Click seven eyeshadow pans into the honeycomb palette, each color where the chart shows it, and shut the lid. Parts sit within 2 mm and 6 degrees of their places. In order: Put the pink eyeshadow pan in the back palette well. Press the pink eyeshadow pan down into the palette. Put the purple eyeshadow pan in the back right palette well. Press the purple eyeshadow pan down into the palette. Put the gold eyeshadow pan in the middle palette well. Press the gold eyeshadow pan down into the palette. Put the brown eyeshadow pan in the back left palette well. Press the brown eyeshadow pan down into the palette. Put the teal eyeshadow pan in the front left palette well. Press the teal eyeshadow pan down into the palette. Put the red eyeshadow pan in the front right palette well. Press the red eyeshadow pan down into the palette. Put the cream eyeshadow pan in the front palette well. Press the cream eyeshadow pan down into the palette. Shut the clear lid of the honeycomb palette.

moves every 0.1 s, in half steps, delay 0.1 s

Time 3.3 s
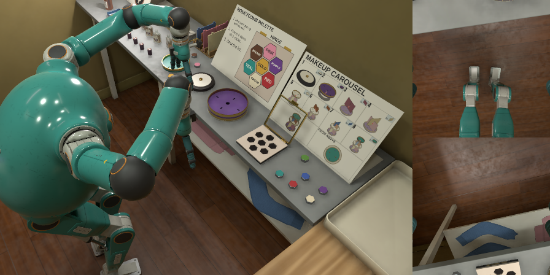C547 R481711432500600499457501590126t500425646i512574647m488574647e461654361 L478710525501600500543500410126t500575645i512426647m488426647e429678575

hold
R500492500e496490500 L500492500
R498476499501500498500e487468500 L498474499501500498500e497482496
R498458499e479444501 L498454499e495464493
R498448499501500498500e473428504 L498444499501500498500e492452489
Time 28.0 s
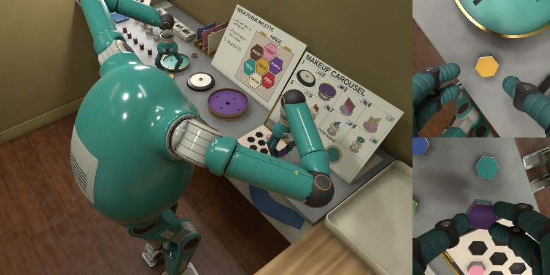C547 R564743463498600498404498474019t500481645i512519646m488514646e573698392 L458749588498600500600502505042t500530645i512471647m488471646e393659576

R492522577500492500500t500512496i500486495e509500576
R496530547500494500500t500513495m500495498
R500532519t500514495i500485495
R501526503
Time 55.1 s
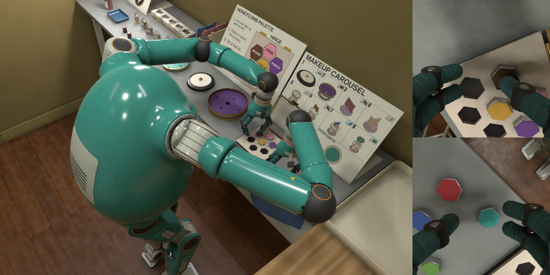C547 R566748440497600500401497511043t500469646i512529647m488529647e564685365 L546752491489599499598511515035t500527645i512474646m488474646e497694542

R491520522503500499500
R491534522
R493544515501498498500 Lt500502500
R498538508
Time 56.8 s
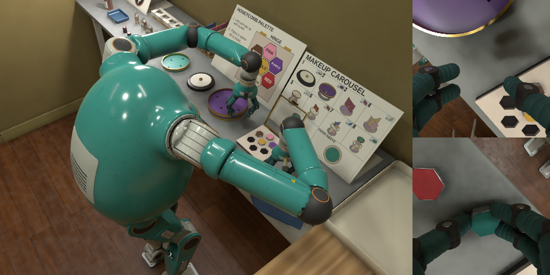C547 R564759445498600502401498510018t500483643i512516644m488520646e565694369 L530738508492600500599508488042t500530645i512471646m488471646e483688563

Ri500491497 L425448577496536499500e418440575
Ri500490497 L425446579498536499500
Rt500514495i500491497m500484495 L425446579498536499500
L425448579499536497500
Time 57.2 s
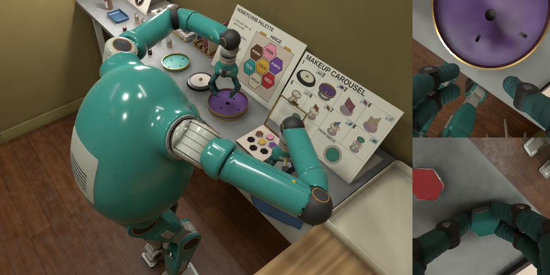C547 R564758445498600502401498510019t500482644i512516645m488520646e565694368 L515727523494600500593506465042t500530645i512471646m488471646e469679574

R500498500t500514495m500485495 L425448577499536497500
R500478500t500514494m500484495 L425448577499536497500
R498458508500502500500t500513495i500492498m500486496 L427448578499536497500
R477456539500508500500 L425448577499536497500
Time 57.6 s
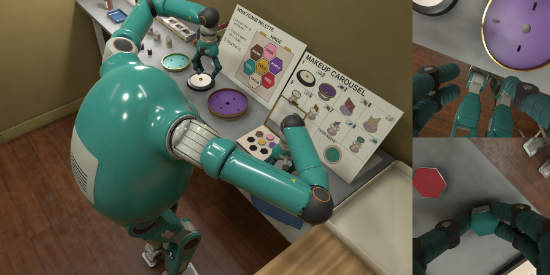C547 R564754445498600502401498511019t500482644i512516645m488520646e566692369 L497714543497600501579502438042t500530645i512471646m488471646e439669585

R457468570499518502500t500512495m500487495 L426450575498534499500
R452484584499536502500i500493498m500487496 L434456569498532499500
R459496583497554501500t500511496i500494498m500488496 L446462558501526498500
R462502578497564501500 L462472540501520498500
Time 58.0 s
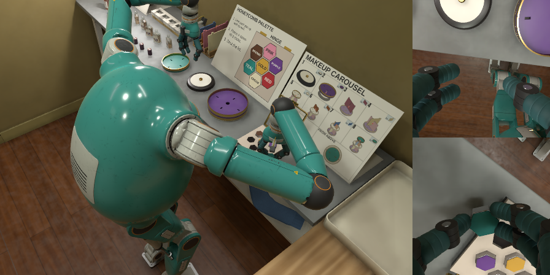C547 R555749462498600501407498536020t500482644i512516646m488520646e571700387 L482705557499600501562501422042t500530645i512471646m488471646e415661583

R465502577499566502500t500513495i500492497m500486495 L475480526500514500500
R466502575500566500500t500515494i500491497m500485495e506516586 L488492513
R468500576500566500500i500490496e507500584 L496498505
R472500567500558500500e499504575
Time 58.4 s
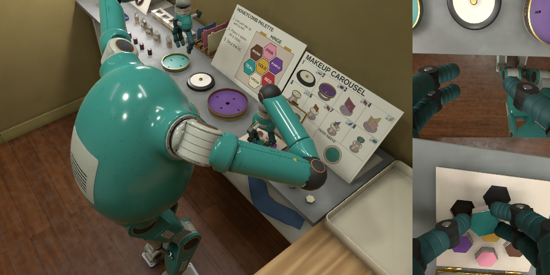C547 R547749478499600502434498576019t500482644i512516645m488520646e572705406 L479702561499600501557501418042t500530645i512471646m488471646e410659582

R476502555499550502500i500491497e495502561
R482504538500536500500e497494541
R488506524502522501500t500509496i500496498m500489496e500492525
R494506511502510501500t500509497e501496509
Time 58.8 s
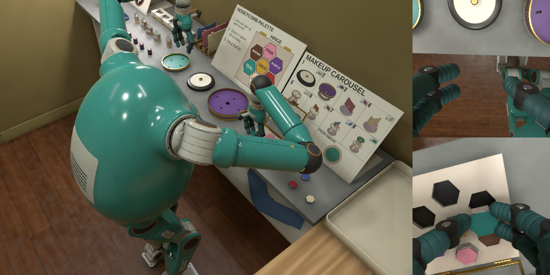C547 R543750487500600502457498590019t500482644i512516645m488520646e572705415 L479702561499600501557501418042t500530645i512471646m488471646e410659582

R499502504
Rt500511496
Ri500495498
R499500497t500512495m500488496
R495502488500494500500
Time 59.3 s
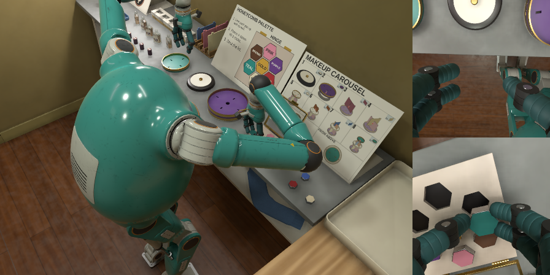C547 R543750488499600503459497591020t500481645i512516645m488519646e572704417 L479702561499600501557501418042t500530645i512471646m488471646e410659582

R490504480500490500500
R492510485500492500500
R497516495
R500516500
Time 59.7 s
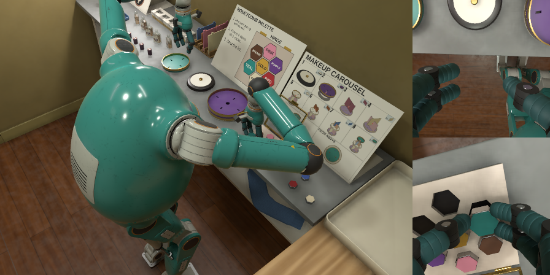C547 R542751485499600503455497589020t500481644i512516645m488520646e572704414 L479702561499600501557501418042t500530645i512471646m488471646e410659582

R500512500
R500508500
R500506500
hold
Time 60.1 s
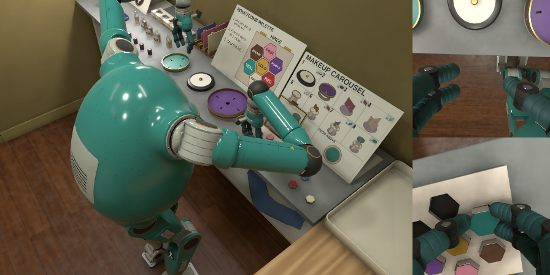C547 R542754485499600503454497589020t500482644i512516645m488520646e572706414 L479702561499600501557501418042t500530645i512471646m488471646e410659582

Rt500514495i500492498m500486495
Rt500517493i500490497m500483494
Rt500519492i500488496m500481493
Ri500489496m500482493
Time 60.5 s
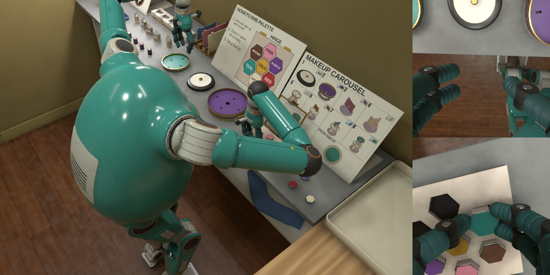C547 R542754485500600503455498589019t500482644i512516645m488519646e572706414 L479702561499600501557501418042t500530645i512471646m488471646e410659582

R500500500t500518492
Ri500490496
R499498502t500515494i500492497m500485494
R499498504t500511497i500495499m500488496
R499502502
R500506500t500511496
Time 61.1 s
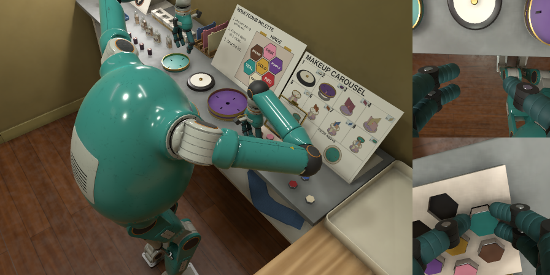C547 R541754485499600503455497589020t500481645i512516645m488519646e572706414 L479702561499600501557501418042t500530645i512471646m488471646e410659582

Rt500512495
Rt500513495i500493498m500486495
Rt500514495i500492497
Rt500514494m500484494
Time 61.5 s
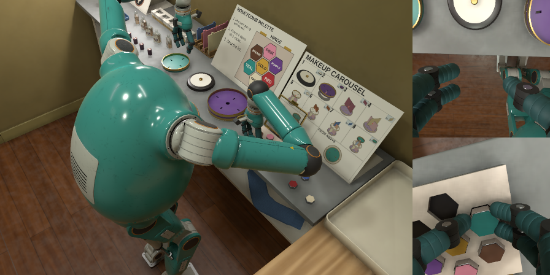C547 R542754485500600503455498589019t500482644i512516646m488520646e572706414 L479702561499600501557501418042t500530645i512471646m488471646e410659582

Rt500511496i500494498m500488496
Rt500504499i500498500m500496499
R499502502t500499500i500501500m500501500
Rt500498500i500502500m500502500
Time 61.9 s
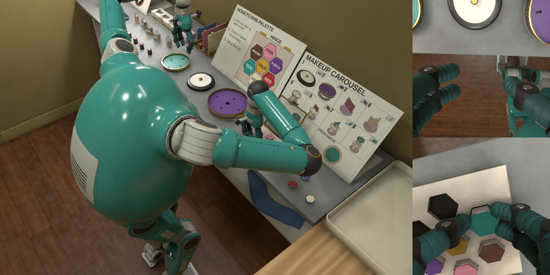C547 R541754485500600503455498589021t500481644i512517646m488521647e572706414 L479702561499600501557501418042t500530645i512471646m488471646e410659582

R500502500t500497500i500503500m500503500
Rt500495500i500504500m500504500
Rt500492501i500508500m500505500
Rt500491501
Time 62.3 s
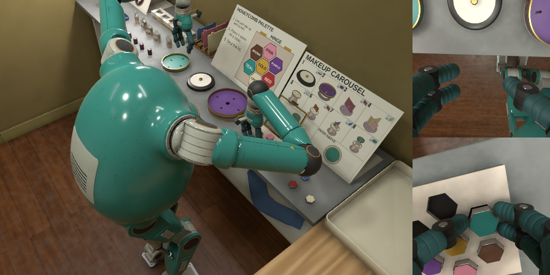C547 R541754485499600503454497589027t500478644i512520646m488524647e572706414 L479702561499600501557501418042t500530645i512471646m488471646e410659582

Rt500492502m500502500
Rt500493502i500502501
R501500498t500493502
R501496498
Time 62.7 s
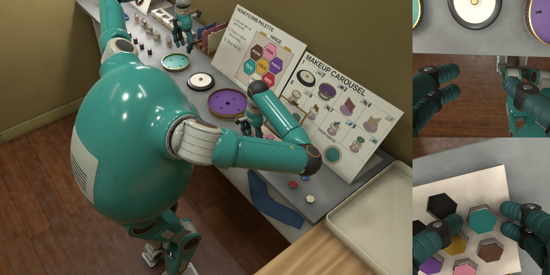C547 R541754485500600503454497589037t500473645i512526646m488527647e572706414 L479702561499600501557501418042t500530645i512471646m488471646e410659582

R500490500
R499484502t500501500
R498482508502500501500t500504499
R495482515505500504500
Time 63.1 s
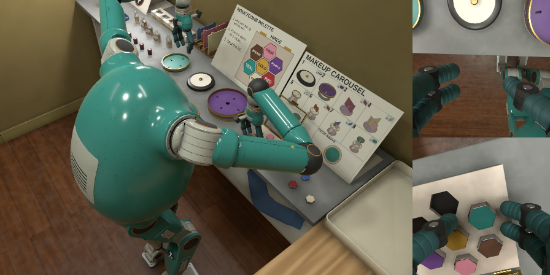C547 R541751486499600503454497589041t500469646i512527647m488527647e572704415 L479702561499600501557501418042t500530645i512471646m488471646e410659582

R493488523509500505500
R490496530511500506500t500502500
R493504523507500504500
R496510511
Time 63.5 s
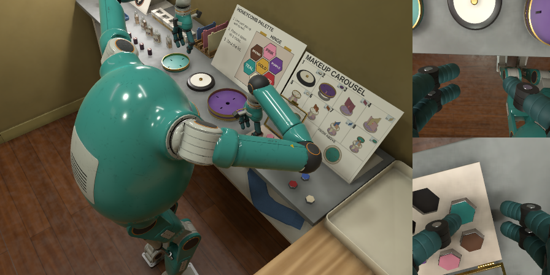C547 R539750491496600509455490589038t500472645i512527647m488527647e572705416 L479702561499600501557501418042t500530645i512471646m488471646e410659582

R499516504502500501500
R500516500
R500510500
hold
